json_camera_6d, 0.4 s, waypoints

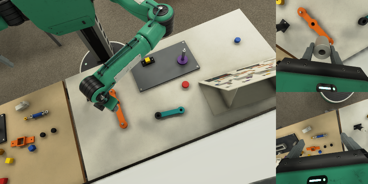R -612 -103 744, 14 33 93, 96 -26 -5, 110. L -122 61 771, 14 34 93, 84 46 -29, 46. Camera 891, -14 -34 -93
{"right": {"position": [-0.612, -0.103, 0.744], "rotation": [-0.226, -0.906, 0.359, 0.964, -0.262, -0.053], "gripper": 0.110}, "left": {"position": [-0.122, 0.061, 0.771], "rotation": [0.524, -0.822, 0.223, 0.840, 0.456, -0.295], "gripper": 0.046}}

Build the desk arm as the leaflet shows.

{"right": {"position": [-0.611, -0.104, 0.744], "rotation": [-0.226, -0.905, 0.359, 0.964, -0.261, -0.052], "gripper": 0.110}, "left": {"position": [-0.008, -0.039, 0.769], "rotation": [0.523, -0.823, 0.219, 0.840, 0.457, -0.292], "gripper": 0.036}}
